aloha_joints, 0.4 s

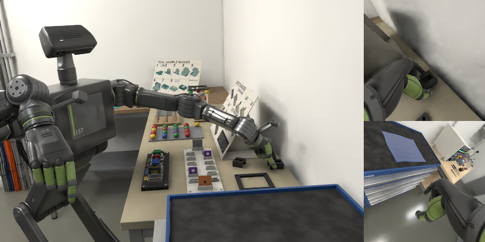R joints 105 72 -79 104 -109 90 -130, 492 -400 241, 0 1 -100, 93 -36 0, 36, tips 15 12 124, 15 81 125, 7 44 74, -10 40 66, -21 39 60. L joints 78 25 -83 46 36 -90 139, 678 383 20, 43 13 -89, 29 -96 0, 29, tips 15 -16 124, 15 -76 125, 7 -44 74, -10 -40 66, -22 -39 59. Torso joints 378. Base. Camera 1033 -755 558, -54 79 -29, 83 55 -6
[1.356, 0.442, -1.449, 0.799, 0.637, -1.562, 2.427, 0.30, 0.015, -0.016, 0.124, 0.015, -0.076, 0.125, 0.007, -0.044, 0.074, -0.010, -0.040, 0.066, -0.022, -0.039, 0.059, 1.833, 1.249, -1.385, 1.809, -1.895, 1.564, -2.272, 0.37, 0.015, 0.012, 0.124, 0.015, 0.081, 0.125, 0.007, 0.044, 0.074, -0.010, 0.040, 0.066, -0.021, 0.039, 0.060, 0.378, 0.000, 0.000, 0.000]

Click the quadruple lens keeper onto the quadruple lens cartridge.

[1.365, 0.446, -1.445, 0.805, 0.638, -1.572, 2.419, 0.12, 0.016, -0.031, 0.121, 0.016, -0.060, 0.122, 0.007, -0.044, 0.071, -0.010, -0.040, 0.063, -0.021, -0.039, 0.057, 1.833, 1.249, -1.385, 1.809, -1.895, 1.564, -2.272, 0.37, 0.015, 0.012, 0.124, 0.015, 0.081, 0.125, 0.007, 0.044, 0.074, -0.010, 0.041, 0.066, -0.021, 0.039, 0.060, 0.378, 0.000, 0.000, 0.000]
